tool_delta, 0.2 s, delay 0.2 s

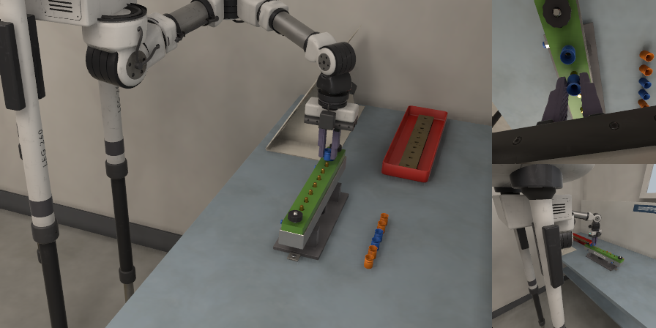R 206 661 1293, 1 100 0, 93 -1 -36, 17. Base. Camera 797, 1 47 88, 100 -3 0

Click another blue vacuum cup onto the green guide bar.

R501501519500500500483 B500500500
